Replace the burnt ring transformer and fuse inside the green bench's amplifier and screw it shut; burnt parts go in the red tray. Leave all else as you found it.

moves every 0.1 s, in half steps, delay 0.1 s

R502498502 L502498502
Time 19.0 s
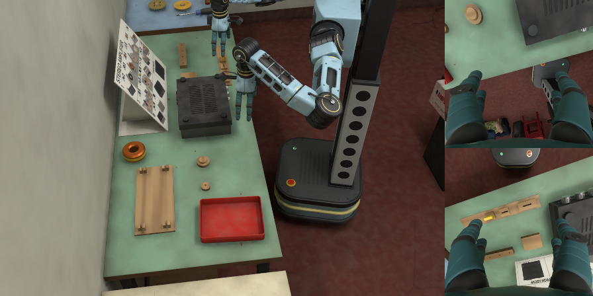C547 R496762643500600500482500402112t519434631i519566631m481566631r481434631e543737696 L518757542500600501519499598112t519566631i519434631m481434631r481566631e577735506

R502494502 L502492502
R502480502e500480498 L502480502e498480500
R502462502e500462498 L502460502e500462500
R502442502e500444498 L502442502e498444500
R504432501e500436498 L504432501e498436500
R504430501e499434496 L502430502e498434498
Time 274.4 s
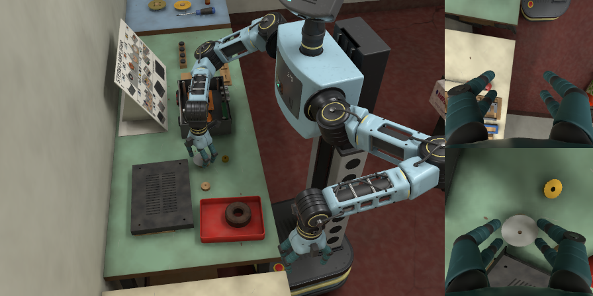C547 R477795516500600500566500425054t518465631i519535631m481535631r481465631e486741591 L549758391501600501597499524076t519546631i519454631m481454631r481546632e621691414

Rt500505500i500495500m500495500r500505500
Rt500505500i500495500m500495500r500505500
Rt500505500i500495500m500501500r500505500
R500500502t500500501i500495500r500505500
Rt500501500i500497500m500496500r500503500
Rt500505499i500492499m500490499r500508499
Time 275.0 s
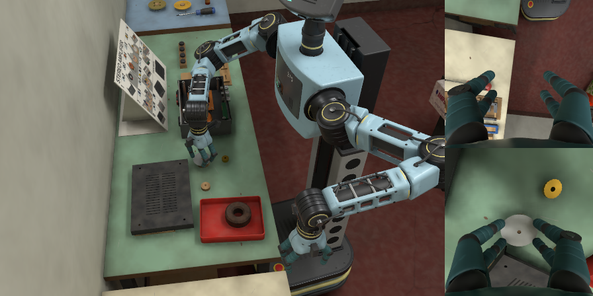C547 R477795516500600500566500425043t518471631i519530631m481532631r481470631e486741591 L549758391501600501597499524076t519546631i519454631m481454631r481546632e621691414

Ri500492498
Rt500506499i500491498m500491498r500509498
Rt500506499i500490498m500491498r500510498
R500502502t500507499i500490498m500490498r500510498
Ri500488498m500489498r500511498
Rt500508498i500487497m500487497r500512497
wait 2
R500498502
R500496502
R500490502
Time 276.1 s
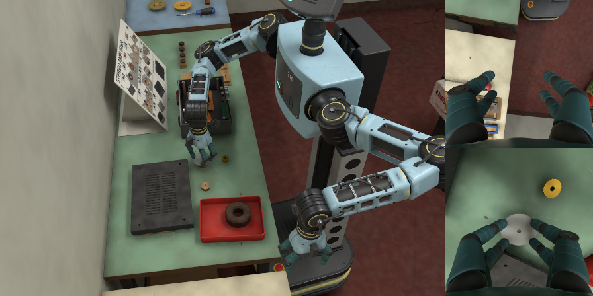C547 R477794515500600500566500425035t519474630i519526631m481526631r481475631e486741591 L549758391501600501597499524076t519546631i519454631m481454631r481546632e621691413

R503484504
R503470504
R503454504
R502426502
R502408510500498500500
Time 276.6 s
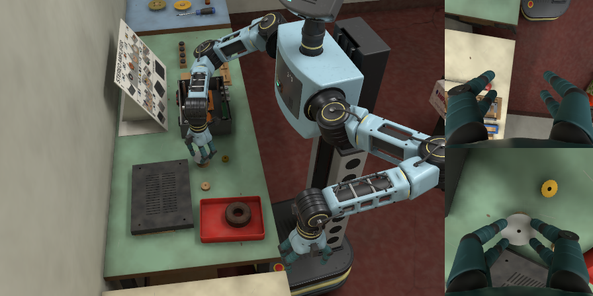C547 R477791516500600500566500425035t519475630i519526631m481526631r481475631e485740591 L549758391501600501597499524076t519546631i519454631m481454631r481546632e621691414

R498414541500480500500
R498438580500458500500
R496468611500438500500
R497486625502428500500
R498496631502424500500
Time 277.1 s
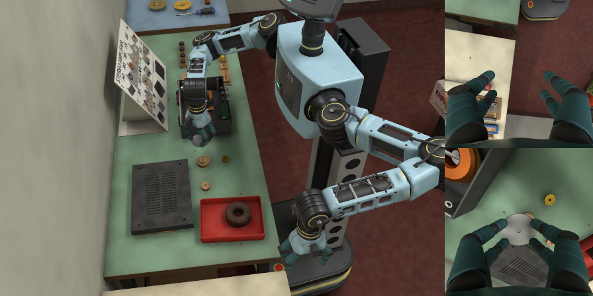C547 R477776525499600499578500437035t519475630i519526631m481526631r481475631e485734600 L549758391501600501597499524076t519546631i519454631m481454631r481546632e621691414

R498496633502424500500
R498496633502422500500
R498498633502424500500
R498508621502432500500
R498518600502442498500
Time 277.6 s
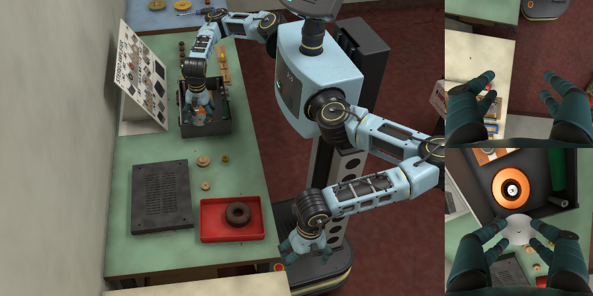C547 R475776548500600499598500480035t519475630i519526631m481526631r481475631e497724623 L549758391501600501597499524076t519546631i519454631m481454631r481546632e621691414

R497530568502462500500
R498534539
R499528516500492500500
hold
hold
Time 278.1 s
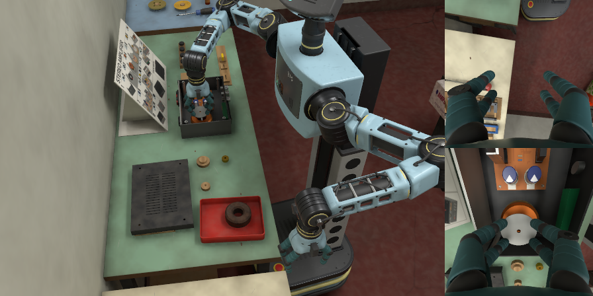C547 R474781564500600500599500511035t519475630i519525631m481525631r481475631e506719632 L549758391501600501597499524076t519546631i519454631m481454631r481546632e621691413

hold
hold
hold
R504504501
R505508503
R505512503
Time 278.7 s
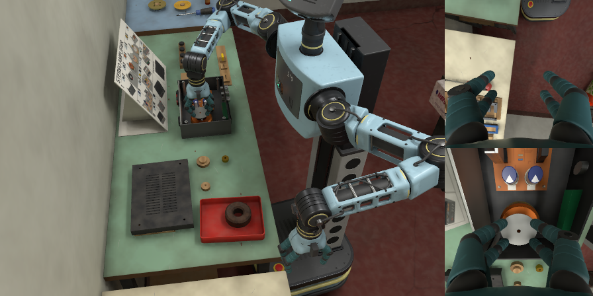C547 R474782564500600500599500511035t519475630i519526631m481525631r481475631e506719632 L549758391501600501597499524076t519546631i519454631m481454631r481546632e621691413

R505512503
R502512502
R502498502
hold
hold
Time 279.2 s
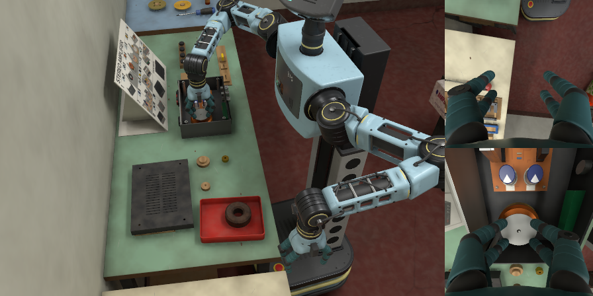C547 R475784564500600500599500511035t519475630i519526631m481526631r481475631e506719632 L549758391501600501597499524076t519546631i519454631m481454631r481546632e621691413

hold
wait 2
R502496502
R502492502
hold
hold
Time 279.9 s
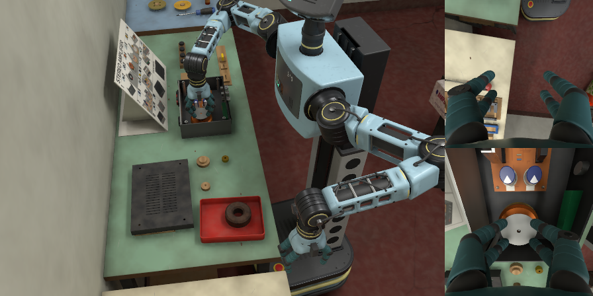C547 R475783564500600500599500511035t519475630i519526631m481526631r481475631e506719633 L549758391501600501597499524076t519546631i519454631m481454631r481546632e621691413

hold
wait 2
R500504500
R500508500
R500512500
R502514502
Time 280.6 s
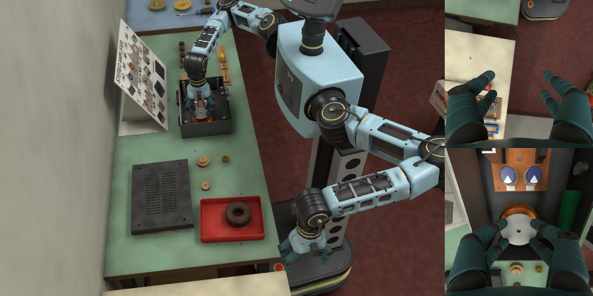C547 R475783564500600500599500511035t519475630i519526631m481526631r481475631e506719633 L549758391501600501597499524076t519546631i519454631m481454631r481546632e621691413

R502498502
hold
hold
hold
hold
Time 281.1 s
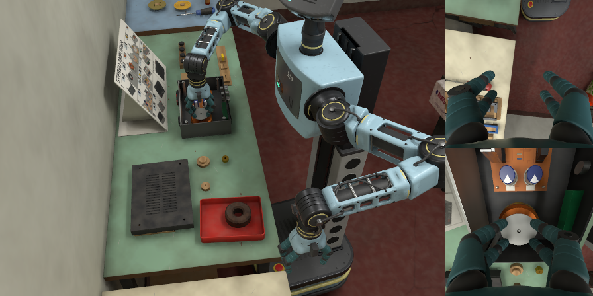C547 R475783564500600500599500511035t519475630i519526631m481526631r481475631e506719632 L549758391501600501597499524076t519546631i519454631m481454631r481546632e621691413

hold
R500496502
R500492502
hold
R502494502
hold
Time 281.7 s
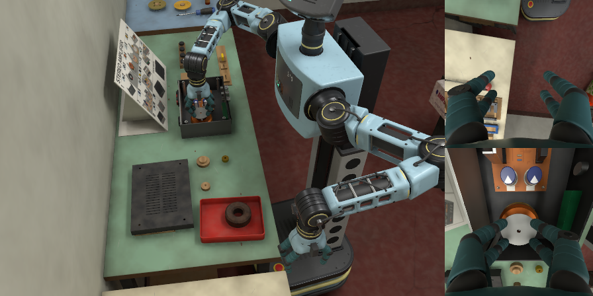C547 R475782564500600500599500511035t519475630i519526631m481526631r481475631e506719633 L549758391501600501597499524076t519546631i519454631m481454631r481546632e621691413

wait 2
R500500502
R500504502
R498508500
R500512500
R500512500
R502498502
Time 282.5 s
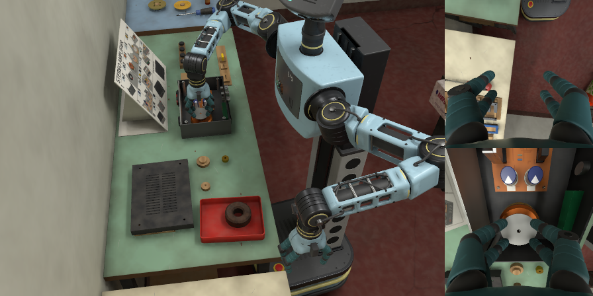C547 R475783564500600500599500511035t519475630i519526631m481526631r481475631e506719632 L549758391501600501597499524076t519546631i519454631m481454631r481546632e621691413

R500498502
hold
hold
hold
hold
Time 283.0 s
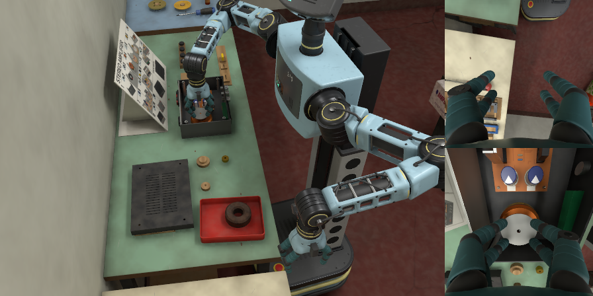C547 R474783564500600500599500511035t519475630i519526631m481526631r481475631e506719632 L549758391501600501597499524076t519546631i519454631m481454631r481546632e621692413

R502496500
R502492500
hold
R502494502
hold
hold
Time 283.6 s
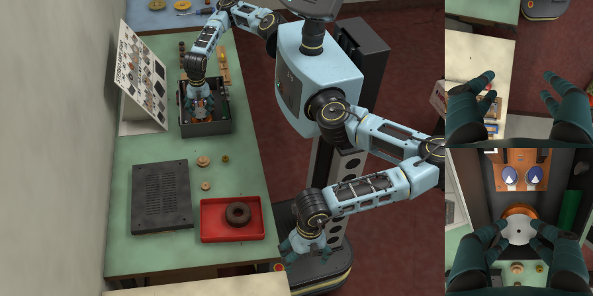C547 R474782564500600500599500511035t519475630i519526631m481526631r481475631e506719632 L549758391501600501597499524076t519546631i519454631m481454631r481546632e621691413

hold
R504500501
R506504501
R508506500
R506510501
R504512501
R502514502
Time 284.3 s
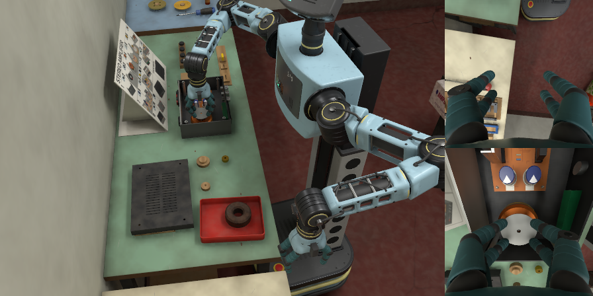C547 R475783564500600500599500511035t519475630i519526631m481526631r481475631e507719633 L549758391501600501597499524076t519546631i519454631m481454631r481546632e621691413

R502514502
R502514502
R502514502
R502514502
R502510502
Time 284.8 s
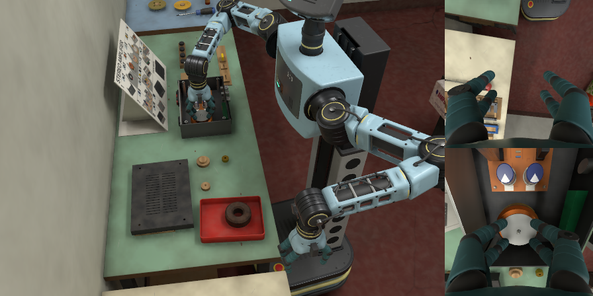C547 R475786564500600500599500511035t519475630i519526631m481526631r481475631e507720632 L549758391501600501597499524076t519546631i519454631m481454631r481546632e621691413

R502506502
hold
R502498502
hold
hold
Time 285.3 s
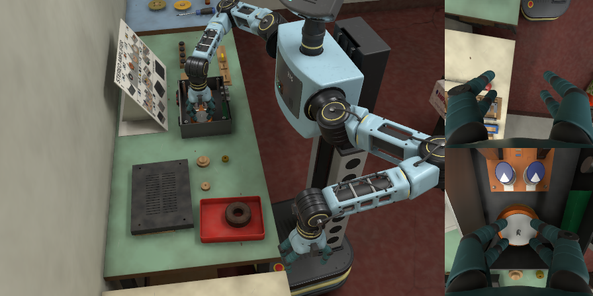C547 R475787564500600500599500511035t519475630i519526631m481525631r481475631e507720632 L549758391501600501597499524076t519546631i519454631m481454631r481546632e621691413

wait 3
R502500502t499506499i500490497m500490497r500510497
Rt499499500i500498499m500498499r500502499
Rt499492500i500507500m500507500r500493500
Rt499489500i500511500m500511500r500490500
R500500502t500490501i500511501m500511501r500489501
Rt500495500r500493500
Rt500499500i500503500m500503500r500497500
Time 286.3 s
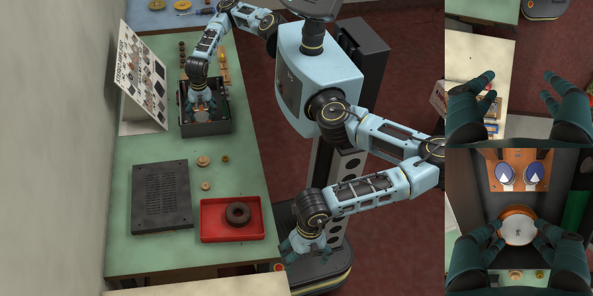C547 R475787564500600500599500511049t518467630i519532631m481532631r481469631e507720632 L549758391501600501597499524076t519546631i519454631m481454631r481546632e621691413

hold
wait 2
R506476491
R515434474
R530418439
R549438398
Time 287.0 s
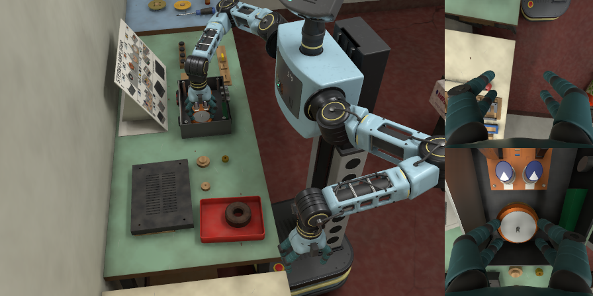C547 R476784563500600500599500511056t518464631i519536631m481536631r481464631e506720632 L549758391501600501597499524076t519546631i519454631m481454631r481546632e621691413

R560470363
R567492346
R567498339
R569500337e421552332
R567518348e437532339
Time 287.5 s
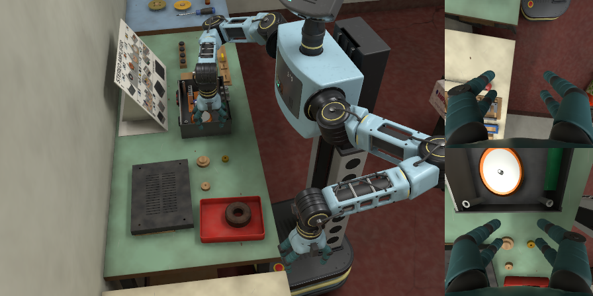C547 R485776542500600500599500511056t518464631i519536631m481536631r481464631e491731613 L549758391501600501597499524076t519546631i519454631m481454631r481546632e621691413

R561546367e461528359
R548570403
R529580443
R514568477
hold
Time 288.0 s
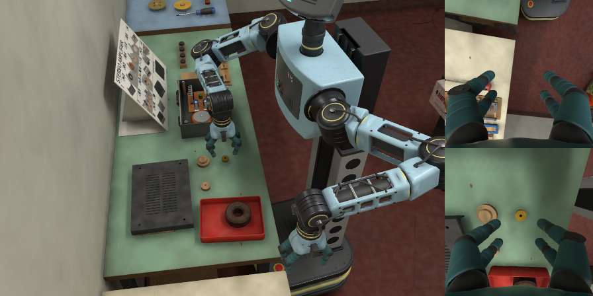C547 R497785513500600501599499511056t518464631i519536631m481536631r481464631e483738587 L549758391501600501597499524076t519546631i519454631m481454631r481546632e621692414

hold
R501508504
hold
hold
hold
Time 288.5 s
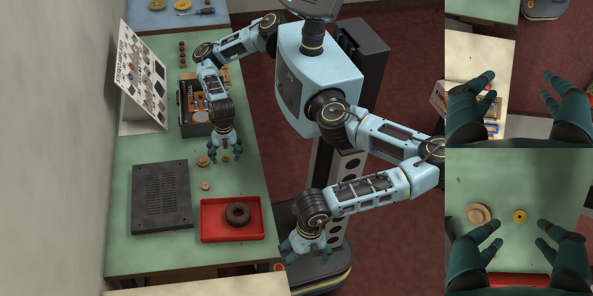C547 R498791513500600500599500511056t518464631i519536631m481536631r481464631e485740587 L549758391501600501597499524076t519546631i519454631m481454631r481546632e621692414

R502512502t500511500i500489500m500489500r500511500
R502526502t500503500i500495500m500495500r500505500
R505536503t500503500
R503536504t500505500i500495500m500495500r500505500
R503532504t500505500
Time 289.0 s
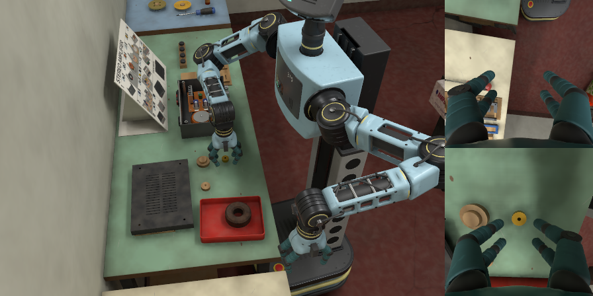C547 R498794513500600500599500511046t518469631i519531631m481531631r481470631e485741587 L549758391501600501597499524076t519546631i519454631m481454631r481546632e621692414

R503524504t500505500r500505500
R501516504i500496499m500496499r500504499
Rt500505499i500491498m500491498r500509498
Rt500502500i500497500m500497500r500503500
R502500502t500500501i500501501m500501501r500499501
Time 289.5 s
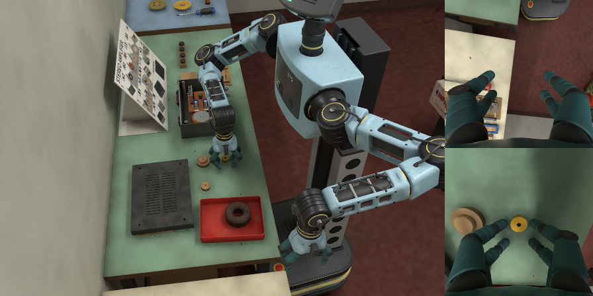C547 R498799513500600500599500511030t518476630i519523630m481523630r481478630e486743588 L549758391501600501597499524076t519546631i519454631m481454631r481546632e621692414

Rt500498501r500496501
hold
Rt500506500i500495500m500495500r500505500
R500498502t500506500i500495500m500495500r500505500
R500498500t500506500i500495500m500495500r500505500
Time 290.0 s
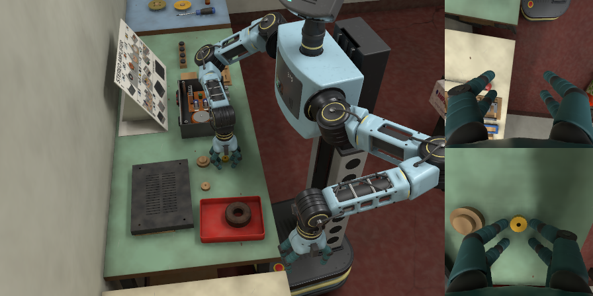C547 R498799513500600500599500511029t518478631i519523631m481523631r481477631e486743588 L549758391501600501597499524076t519546631i519454631m481454631r481546632e621692414

Rt500506500i500495500m500495500r500505500
Rt500506500i500495500m500495500r500505500
Rt500500499i500499500m500495500r500505500
Ri500500499m500495500r500505500
Rm500495500r500505500
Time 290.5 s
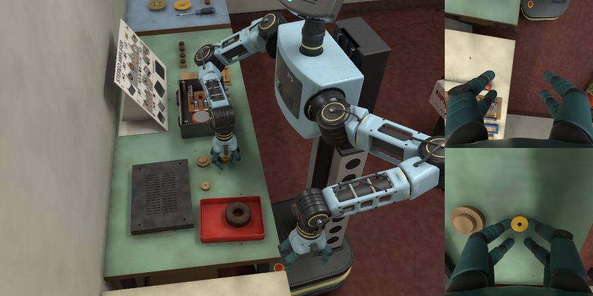C547 R498799513500600500599500511022t518482632i519520632m481516631r481484631e486743588 L549758391501600501597499524076t519546631i519454631m481454631r481546632e621692414

Rm500495500r500505500
Ri500499500m500495500r500505500
Rm500495500r500505500
Rt500499500m500495500r500505500
Rm500495500r500505500
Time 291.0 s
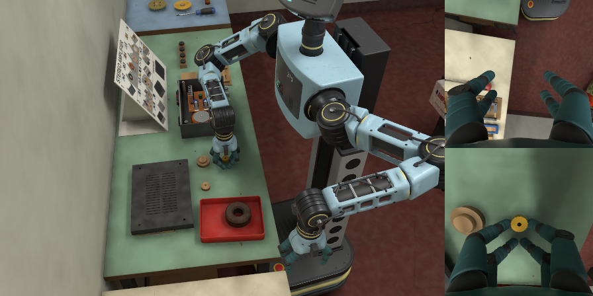C547 R498799513500600500599500511024t518481631i519521631m481509631r481491631e486743588 L549758391501600501597499524076t519546631i519454631m481454631r481546632e621692414

Rt500502499i500495498m500496498r500503498
Rt500507499i500489497m500492496r500508496
Rt500510497i500485495m500488493r500512493
Ri500487496
hold
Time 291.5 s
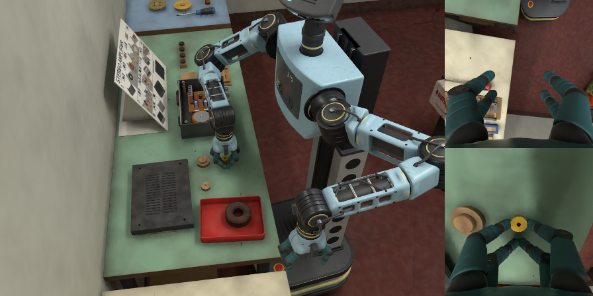C547 R498799513500600500599500511020t518482631i519518631m481506630r481494630e486743588 L549758391501600501597499524076t519546631i519454631m481454631r481546632e621692414

hold
R500496502r500511495
R502494502
R502488502
R502482502
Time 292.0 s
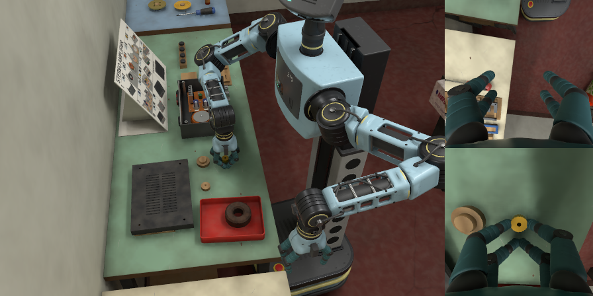C547 R498798513500600500599500511020t518482630i519518631m481506630r481494630e486743588 L549758391501600501597499524076t519546631i519454631m481454631r481546632e621692414

R502468502
R500448502
R501414504
R497386515500496500500
R486386550500480500500
